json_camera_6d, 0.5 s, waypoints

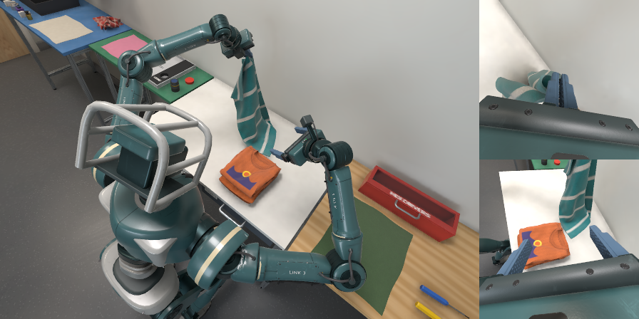R 150 -59 767, -40 -24 89, 74 -65 16, 100. L 36 -411 944, 46 2 89, 87 -22 -45, 4. Base. Camera 1690, 9 -60 -80
{"right": {"position": [0.150, -0.059, 0.767], "rotation": [-0.536, -0.724, -0.434, 0.744, -0.648, 0.163], "gripper": 0.100}, "left": {"position": [0.036, -0.411, 0.944], "rotation": [-0.188, -0.974, 0.125, 0.865, -0.224, -0.448], "gripper": 0.004}, "base": [0.000, 0.000, 0.000]}

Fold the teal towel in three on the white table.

{"right": {"position": [0.149, -0.060, 0.767], "rotation": [-0.537, -0.724, -0.433, 0.744, -0.648, 0.163], "gripper": 0.100}, "left": {"position": [0.035, -0.411, 0.944], "rotation": [-0.190, -0.974, 0.126, 0.863, -0.227, -0.451], "gripper": 0.000}, "base": [0.000, 0.076, 0.000]}
